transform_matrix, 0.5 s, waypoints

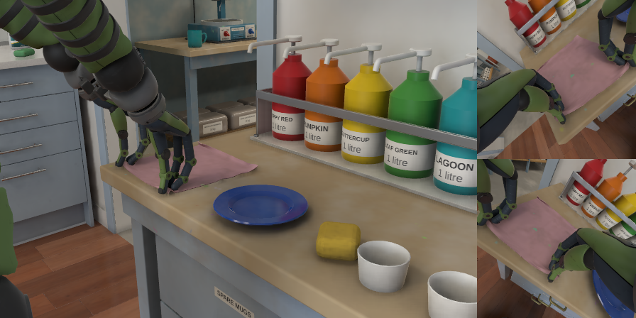R 489 139 875, -5 0 -100, 99 14 -5, 6, tips 14 29 146, 23 49 143, 6 51 144. L 500 320 875, -5 1 -100, -97 22 5, 8, tips 15 -27 146, 23 -50 143, 6 -51 143. Camera 25 -624 1234, 60 72 -33, 77 -64 -1
right matrix: -0.139 0.989 -0.052 0.489 0.990 0.139 -0.002 0.139 0.005 -0.052 -0.999 0.875; gripper: 0.006; thumb: 0.014 0.029 0.146; index: 0.023 0.049 0.143; middle: 0.006 0.051 0.144
left matrix: -0.224 -0.973 -0.049 0.500 -0.975 0.223 0.014 0.320 -0.002 0.050 -0.999 0.875; gripper: 0.008; thumb: 0.015 -0.027 0.146; index: 0.023 -0.050 0.143; middle: 0.006 -0.051 0.143

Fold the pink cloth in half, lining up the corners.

right matrix: -0.138 0.989 -0.056 0.495 0.990 0.138 -0.007 0.139 0.001 -0.057 -0.998 0.871; gripper: 0.000; thumb: 0.015 0.033 0.146; index: 0.023 0.041 0.144; middle: 0.006 0.041 0.144
left matrix: -0.224 -0.973 -0.054 0.504 -0.975 0.224 0.015 0.319 -0.002 0.056 -0.998 0.871; gripper: 0.000; thumb: 0.015 -0.034 0.146; index: 0.023 -0.042 0.144; middle: 0.006 -0.042 0.144
